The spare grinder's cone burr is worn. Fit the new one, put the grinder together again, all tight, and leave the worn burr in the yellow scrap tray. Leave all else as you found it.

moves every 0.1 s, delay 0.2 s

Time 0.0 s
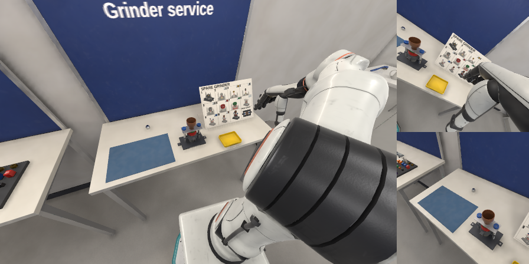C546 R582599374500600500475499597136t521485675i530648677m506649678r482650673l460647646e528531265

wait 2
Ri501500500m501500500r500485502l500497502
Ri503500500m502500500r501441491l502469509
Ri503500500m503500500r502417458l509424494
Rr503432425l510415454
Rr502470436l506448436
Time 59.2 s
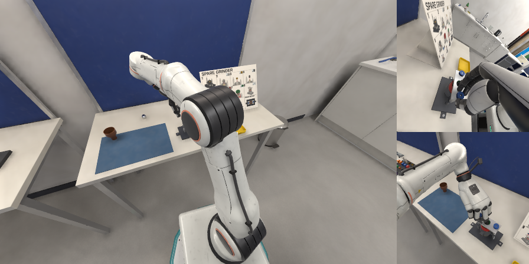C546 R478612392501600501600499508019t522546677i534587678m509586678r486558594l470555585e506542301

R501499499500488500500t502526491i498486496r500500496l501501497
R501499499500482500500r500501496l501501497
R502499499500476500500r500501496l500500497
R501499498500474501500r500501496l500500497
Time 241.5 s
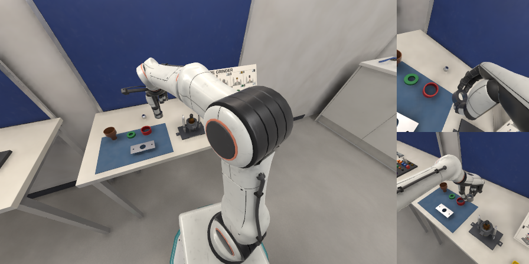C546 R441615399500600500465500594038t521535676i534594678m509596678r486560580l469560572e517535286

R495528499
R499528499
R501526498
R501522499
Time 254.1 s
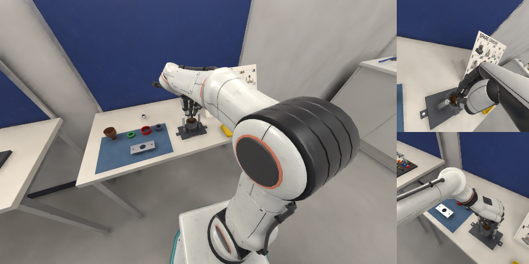C546 R489615396501600501546499589010t522550676i534581678m509582678r486557592l470555583e526532275

Ri497488496r500500496
R501498500r500501496l500501497
R501497499r500501496l500501497
R501496499
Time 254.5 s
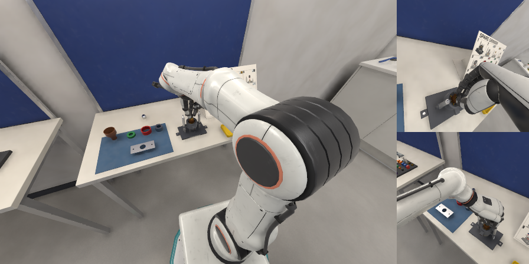C546 R488615396501600501546499589009t521551676i534580678m508582677r486557587l470556578e526532275

Ri498487495r499501496l500501497
hold
hold
R501498500t503525491i497487495m500488495r500502498l500501499
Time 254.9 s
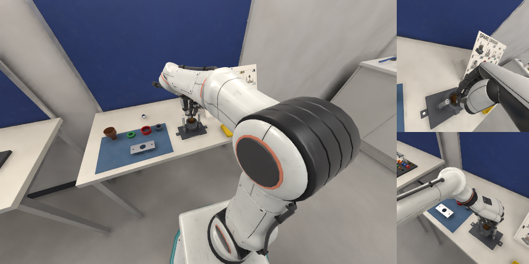C546 R488615396501600501546499589009t521551676i534581678m508582677r486558583l470557575e526532275

R501499500500499500500
R501499500500495500500t503526490r500502499l500501499
R501499500500490500500
R501499500500485501500
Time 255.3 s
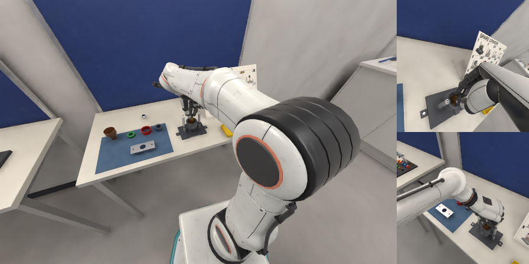C546 R488615396501600501545499589008t521551676i534579678m509582678r486560580l469559573e526532275

R501499500501481501500
R501499500501478501500
R501499500500478500500
R501499500500480500500
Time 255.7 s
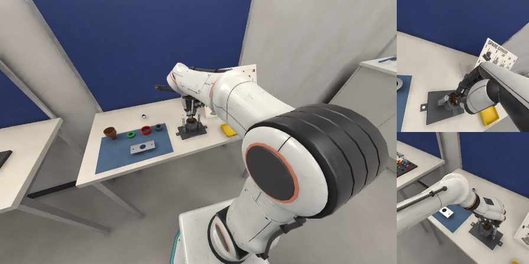C546 R488615396500600501522499598008t522551676i534579678m509581677r486561580l469560572e528532271

R501499500501481501500
R501499500500482501500
R501500500500483501500
R500500500500484501500
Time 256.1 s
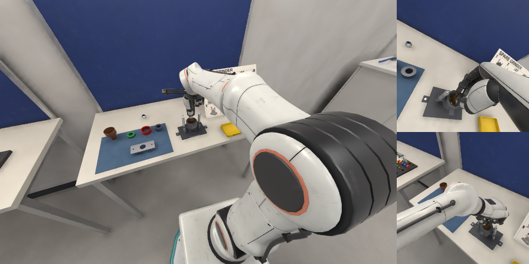C546 R489615396501600501491499600008t522551676i534579678m509581677r486561580l469560572e530532268

R500500500500485501500
R500499500500485501500
R500499500500484501500
R500499500500484501500
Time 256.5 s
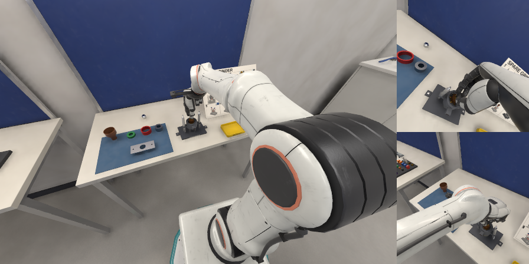C546 R489615396500600501468500595008t522551676i534579678m509581677r486561580l469560572e529532268

R500499500500484501500
R500499501499483501500
R500499501499482501500
R500499500500481501500
